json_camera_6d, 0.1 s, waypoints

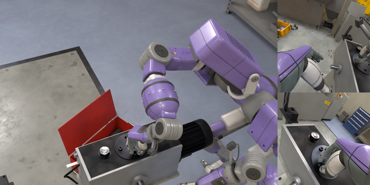R -8 212 1268, -5 70 71, -80 -45 39, 0, tips 13 38 123, 27 58 125, 5 44 120, -10 43 56. L 179 274 1168, -41 0 91, 69 -65 31, 96, tips 15 12 123, 21 -106 124, 4 -106 125, -13 -107 122. Camera 1690, 4 -70 -71
{"right": {"position": [-0.008, 0.212, 1.268], "rotation": [-0.598, 0.552, -0.582, -0.800, -0.453, 0.394], "gripper": 0.000, "thumb": [0.013, 0.038, 0.123], "index": [0.027, 0.058, 0.125], "middle": [0.005, 0.044, 0.120], "ring": [-0.010, 0.043, 0.056]}, "left": {"position": [0.179, 0.274, 1.168], "rotation": [-0.598, -0.756, -0.268, 0.689, -0.655, 0.310], "gripper": 0.096, "thumb": [0.015, 0.012, 0.123], "index": [0.021, -0.106, 0.124], "middle": [0.004, -0.106, 0.125], "ring": [-0.013, -0.107, 0.122]}}

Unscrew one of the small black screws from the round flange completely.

{"right": {"position": [-0.011, 0.214, 1.268], "rotation": [-0.104, 0.706, -0.700, -0.994, -0.102, 0.045], "gripper": 0.000, "thumb": [0.026, 0.063, 0.111], "index": [0.020, 0.035, 0.114], "middle": [0.005, 0.039, 0.117], "ring": [-0.010, 0.043, 0.056]}, "left": {"position": [0.178, 0.274, 1.168], "rotation": [-0.597, -0.756, -0.268, 0.689, -0.654, 0.311], "gripper": 0.096, "thumb": [0.015, 0.012, 0.123], "index": [0.021, -0.106, 0.124], "middle": [0.004, -0.106, 0.125], "ring": [-0.013, -0.107, 0.122]}}
